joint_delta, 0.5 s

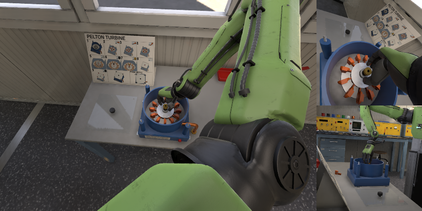R joints -57 123 132 -40 121, 373 -294 137, -9 1 -100, 99 5 -9, 40, tips 15 19 124, 24 74 125, 6 74 126, -10 40 66. Torso joints 707. Base. Head -37 57. Camera 105 -43 709, 43 -33 -84, -61 -80 0

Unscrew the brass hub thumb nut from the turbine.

R438609540333721501t500501500i500501500m500500500r500500500 B500500500
